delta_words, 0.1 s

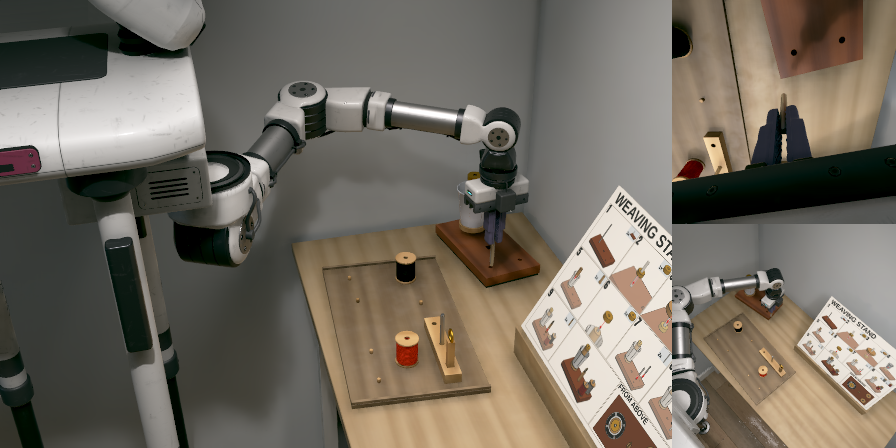R 269 885 1432, -1 100 0, 94 1 34, 7. Base. Camera 1857, -2 51 86, 100 4 0

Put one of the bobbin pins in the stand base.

R right 36 down 1 away 39 tipaway 0 close 3
